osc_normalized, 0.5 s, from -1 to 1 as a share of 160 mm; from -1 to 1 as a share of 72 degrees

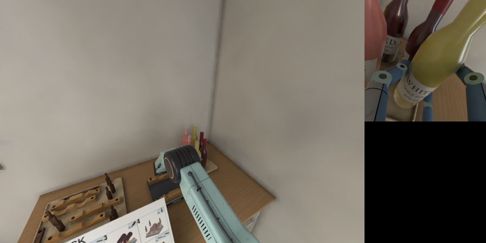R 605 -214 120, 2 -97 -23, -100 -2 0, 74, tips 0 -38 153, 37 30 152, -39 30 153. Base. Camera 51 168 743, 80 -41 -44, -45 -89 0

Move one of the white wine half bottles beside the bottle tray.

[-0.393, -0.376, 0.137, 0.012, -0.027, -0.187, 0.17, 0.000, 0.000, 0.000, 0.000, 0.000, 0.000, 0.000, 0.000, 0.000, 0.000, 0.000, 0.000]
